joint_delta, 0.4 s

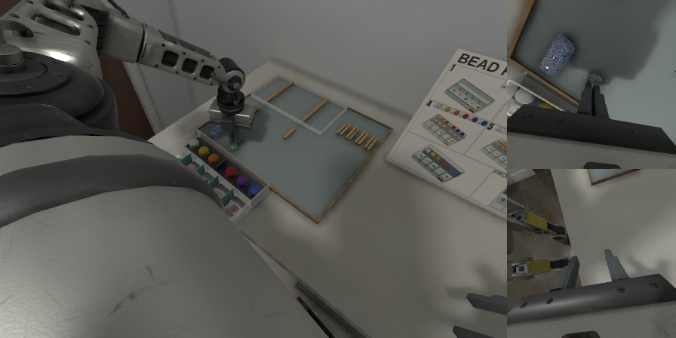R joints 95 54 -118 120 -80 42 -40, 350 -112 944, -4 50 -86, 100 9 0, 48. L joints 71 77 -106 88 -93 55 48, 366 475 825, 0 0 -100, 58 -81 1, 3. Torso joints 477. Base. Head 50 53. Camera 88 57 1342, 39 46 -80, 77 -64 0

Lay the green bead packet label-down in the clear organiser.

R500500500500500500500500 L534562526567491560482501 B500500500
